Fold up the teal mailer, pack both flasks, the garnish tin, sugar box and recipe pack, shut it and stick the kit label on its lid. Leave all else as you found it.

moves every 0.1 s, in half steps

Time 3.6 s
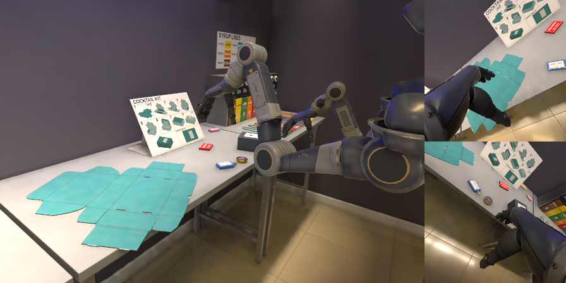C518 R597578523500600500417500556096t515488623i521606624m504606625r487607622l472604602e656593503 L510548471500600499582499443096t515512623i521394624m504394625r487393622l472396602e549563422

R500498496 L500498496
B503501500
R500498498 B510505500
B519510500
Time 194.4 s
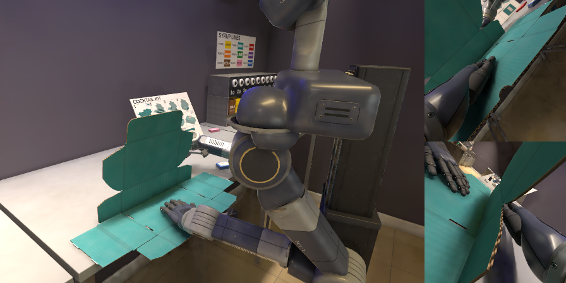C518 R459620483474590465447456427028t550606574i527643597m504654602r482645597l460622585e556601505 L485631430484593532540536416030t556396574i527356597m504346602r482355597l460377585e569599356

R474506519t504499500 Li500501501m499511511
R480508520t504499500 Li500500499
R485512523 Li500501501
R497512530t501500500 Li500500499
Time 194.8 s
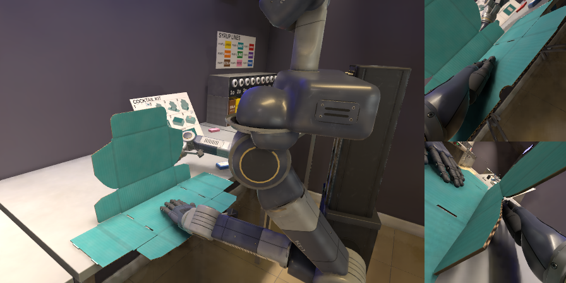C518 R455622488473590464448455427029t555604574i527643597m504654602r482645597l460622585e552599508 L485631430484593532540536416030t556396574i527357597m504346602r482355598l460377585e569599356

R510510537502500498500t499500500 Li500501500m500511511
R521508545e510490517 Li500500498
R531504552504500498500t497501500 Li500500498
R538504554504500496500t501500500 Li500500498m499512511
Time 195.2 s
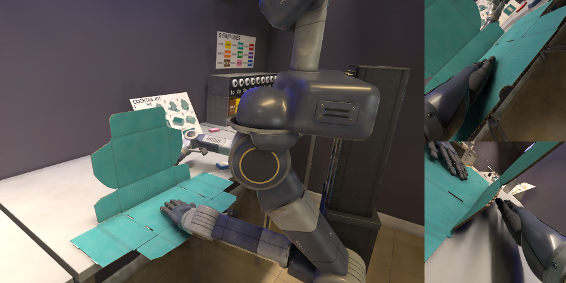C518 R460624498474591466447458426029t554605574i527643597m504654602r482645597l460622585e554597511 L485631430484593532540536416030t556396574i527356597m504346602r482355598l460377585e569600356

R542502555t501500500 L502514496i500499497r500502501
R545502553t503499500 Li500499497
R545502553 Li500497494
R545504553t499500500e523490513 Li501497494r501502502
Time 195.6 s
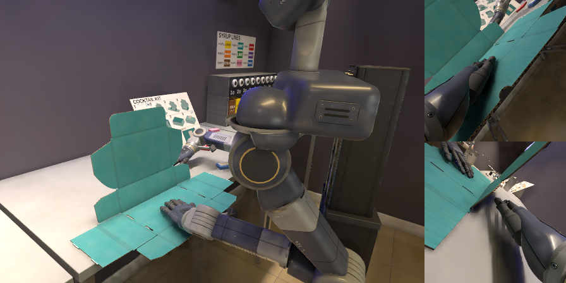C518 R469625511475591467447458426030t557604574i527643597m504654602r482645597l460622585e558596512 L485631430484593532540536416030t556396574i527356596m504347601r482355597l460377585e569600356

R547504551t499500500 Li501497494r501501501
R539502544 Li501496492
R529500531 Li500498497m500512512r500501501
R518500518 Li500500499
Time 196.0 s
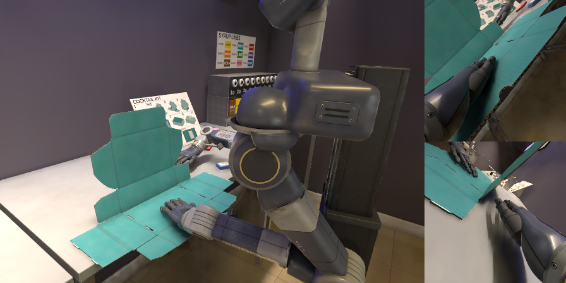C518 R477625520475591466447458426030t555604574i527643597m504654602r482645597l460622585e562594515 L485631430484593532540535416031t556396574i527354594m504346601r482355596l460377585e569600356

R507500507 Li500501501r500501501
hold
Li500501500r500500501
hold
Lr500501502
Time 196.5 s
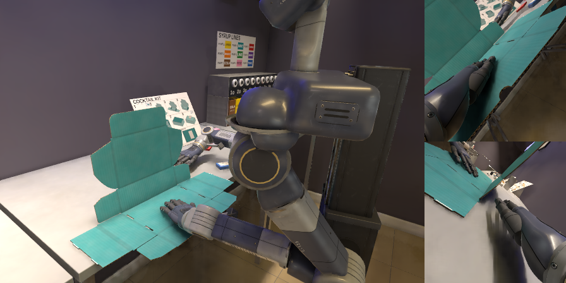C518 R478625520475591467447458426030t555604574i527643597m504654602r482645597l460622585e562594515 L485631430484593532540536416030t556396574i527356597m504346602r482354597l460377585e569600356

Li500501500m500512512r500502503
R498498496 Li500500499
Lr500501502
Li500500498m500512512
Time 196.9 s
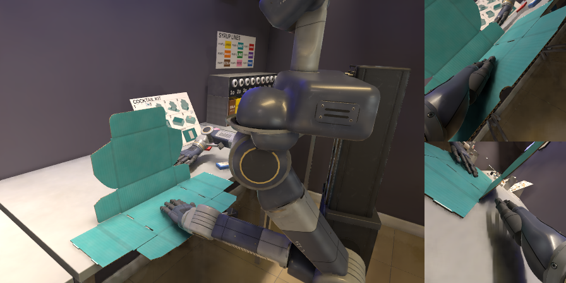C518 R477625520475591467447458426030t555604574i527643597m504654602r482645597l460622585e562594515 L485630430484593532540536416029t556396574i527357597m504347602r482355598l460377585e569600356

Li500500498
Li500499497r500501501
R502500498 Li500498496r500502502
R507500495 Li500498495r500501501
R515500492 L502514496i500497494r500501500
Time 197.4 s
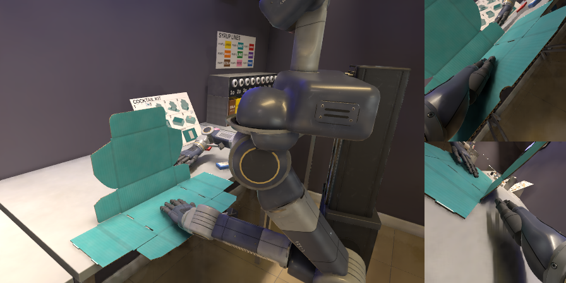C518 R478625519475591467447458426030t555604574i527643597m504654602r482645597l460622585e562594514 L485630430484593532540536416030t556396574i527355595m504347602r483356599l460377585e569600356

R524502486 Li500498496
R528502483502502500500 Li500501502r500500499
R530500481e530512481 Lm500511511r500500499
R530500479 Li500503504r500500499
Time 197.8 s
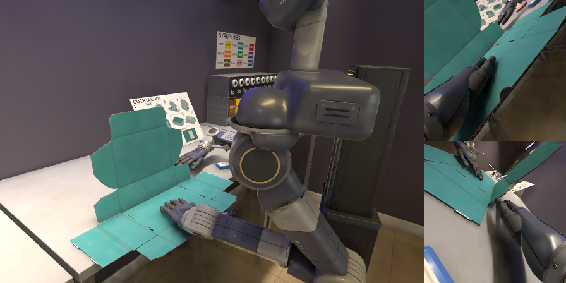C518 R485626516475591468446459426030t555604574i527643597m504654602r482645597l460622585e568597510 L485630430484593532540536416030t556396574i527356595m504347603r483356599l460377585e569600356

R529500477500500498500 Lm499511510r500500498
R527500475 Lr500499497
R525498475 Lr500498496
R523498474 Lr500497494
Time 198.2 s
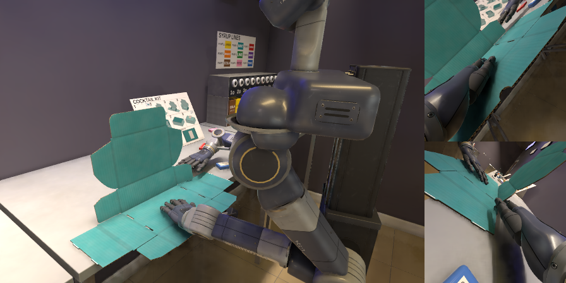C518 R490626511475591468446460426030t555604574i527643597m504654602r482645597l460622585e573601505 L485630430484593532540536416029t556396574i527357596m504347602r482355598l460377585e569600356

R523498470 Li500501501m500511510r500497494
R522498468 Li500501502r499496493
R520494468 Lm500511511r499497493
R518494468 Lm500512512r499496494
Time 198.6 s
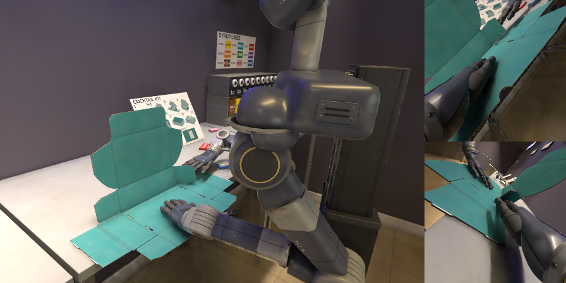C518 R495625505475591468446460426030t555604574i527643597m504654602r482645597l460622585e576604498 L485631430484594532541535416030t556396574i527356596m504346601r482352593l460377585e569600356

R516494465 Lr500501501
R514494465e511512471 Li500501501m500512512r501504505
R512492465 Lr501504506
R508492465 L502514496
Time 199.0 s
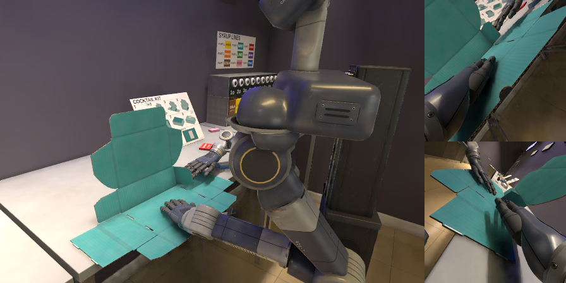C518 R498624497475591468445460427030t555604574i527643597m503653602r482645597l460622585e578607491 L485631430484594532541535416030t556396574i527356596m504346601r482354596l460377585e569600356

R502492464 Lr500501501
R498492464m502501499 Lr500500499
R494494465
R490496465m501501498 Li500502502r500501501
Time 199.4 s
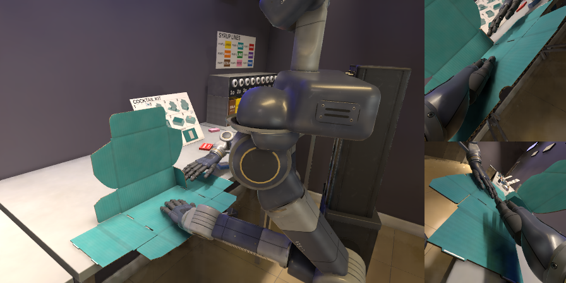C518 R497622490476591468446460426030t555604574i527643597m505654602r482645597l460622585e577610484 L485631430484593532541535416030t556396574i527356596m504346601r482354596l460377585e569600356

R484496466m501501498
R481496468m500500499
R485498474m500499501 Lm500513513r500501502
R490500483m499499501r500500501
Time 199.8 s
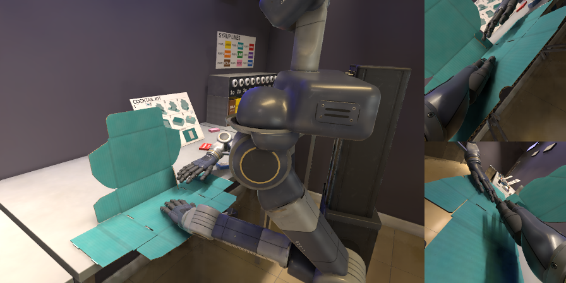C518 R494622484476591468446460426030t555604574i527643597m505654601r482645597l460622585e575611481 L485631430484593532541536416030t556396574i527356596m504346602r482354597l460377585e569600356

R495500491
Lr500501501
Li500502502r499500500
Lr499500500
Lm501513512r500501500
Li500502503r500501501
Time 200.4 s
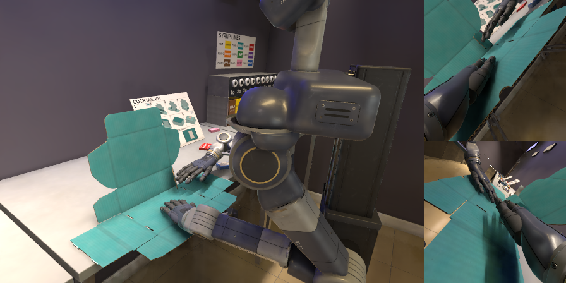C518 R494622483476591468446459426030t555604574i527643597m504653601r483645598l460622585e575611480 L485630430484593532541536416030t556396574i527357596m504346602r482355597l460377585e569600356

hold
Rr499500500 Lr500501501
Li500502502
Rr500500499 Li500501501r501501501
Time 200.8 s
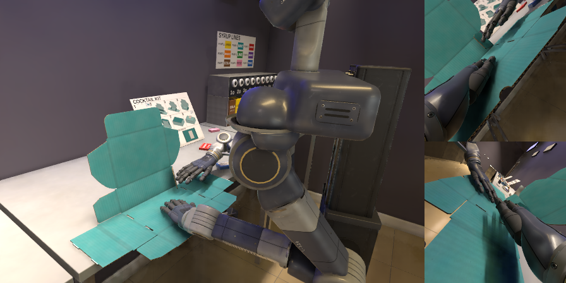C518 R494622483476591468446459426030t555604574i527643597m504653601r482645597l460622585e575611480 L485630430484593532541536416029t556396574i527357597m504347602r482355597l460377585e569600356

hold
R500500500r500500499 Li500502502
R505500507
R517498514e510496505 Lr500501502
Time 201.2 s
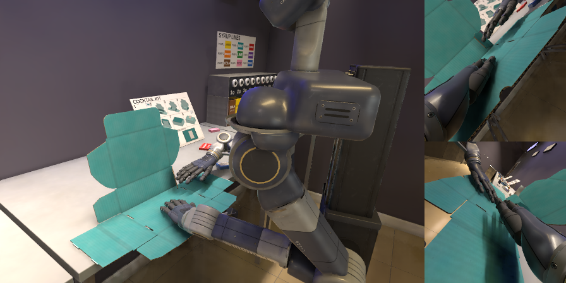C518 R494622484476591468446459426030t555604574i527643597m504653601r483645596l460622585e575611480 L485630430484593532541536416029t556396574i527357597m505347602r483355597l460377585e569600356

R529496527500502500500 Lm500512512
R542494539500504500500r499500500
R547490545500504498500r499500501 Lr500501500
R547484545500504498500r500500501 Lr500501501
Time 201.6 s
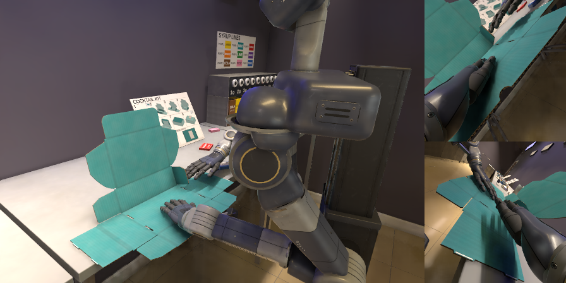C518 R502620492475591468444459428030t556604574i527643597m504653601r482646596l460622585e578610481 L485630430484593532541536416029t556396574i527357597m504347602r482355597l460377585e569600356

R545480545500504500500 L502510496i500501502r500501500
R545478545500506500500e526486523 L503502494r500502502
R540480539 L505490494m500512512
R531484528500504498500 L507478495492502497500i500501500r500500501
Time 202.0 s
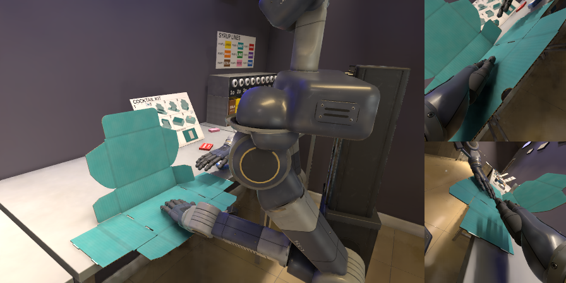C518 R512616502474591469442459430030t556604574i527643597m504653601r482645597l460622585e583608485 L486629430485594531541534415028t556396574i527357598m504350605r483356599l460377585e569600356

R518490516 L505468492i500498497m501510509r500499499
L505464492i500499498m501505505
L503466494i500499499m500497497
L502474496498500500500m500490490
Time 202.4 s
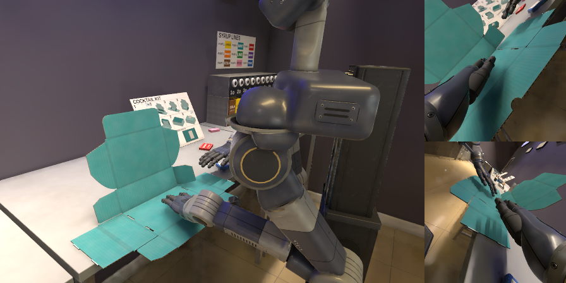C518 R514615504474592469440460430030t556604574i527643597m504653601r482645597l460622585e584607486 L487622429486595528540532414024t556396574i527357597m505357613r482356598l460377585e568600357

L502484496m500490490
Lm500493493
hold
hold
Lm500500499
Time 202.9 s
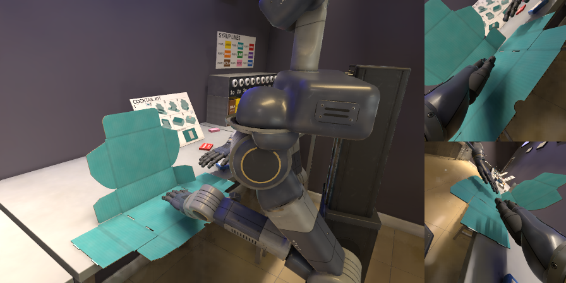C518 R514615504474592469440460430030t556604574i527643597m504653601r482645597l460622585e584607486 L487620428486595528540531414030t556396574i527356597m504346602r482355598l460377585e568601357

hold
hold
R502498496
hold
